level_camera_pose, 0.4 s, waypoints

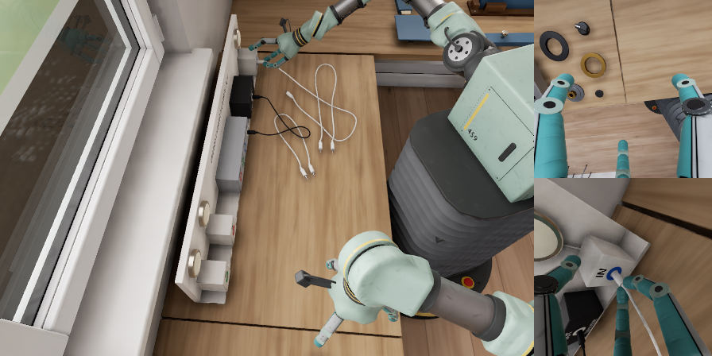R -44 922 1062, -77 63 6, 63 77 -5, 45, tips 0 -73 147, 8 4 146, -9 5 147. L 121 699 136, 0 100 0, -29 0 96, 142, tips 0 82 147, 71 -41 147, -71 -41 147. Base. Camera 1690, -4 86 51, 100 4 0
R489731515423563506563577495045t500500500i500500500m500500500 L530675284500600500471500596142t500500500i500500500m500500500 B500500500

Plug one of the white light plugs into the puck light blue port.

R488731515423563506563578495063i512506499m488507499
